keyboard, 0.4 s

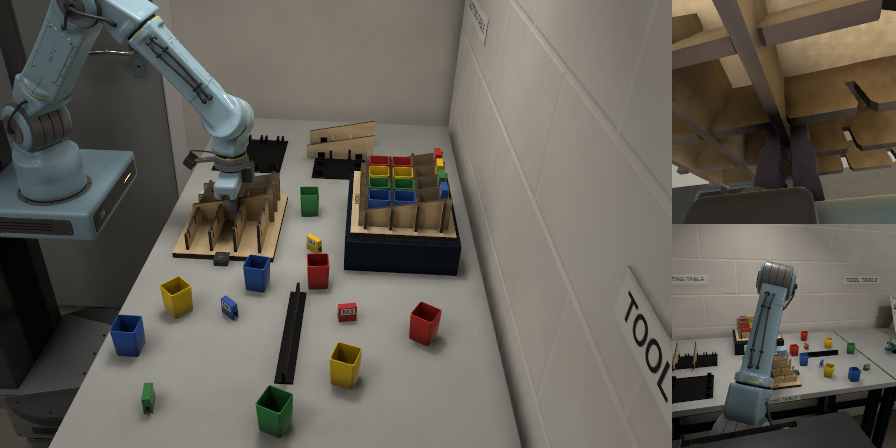R -198 675 1094, 0 100 0, -6 0 -100, 5. Base. Camera 731, 1 55 83, 100 -2 0

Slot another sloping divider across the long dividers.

> f6 x5
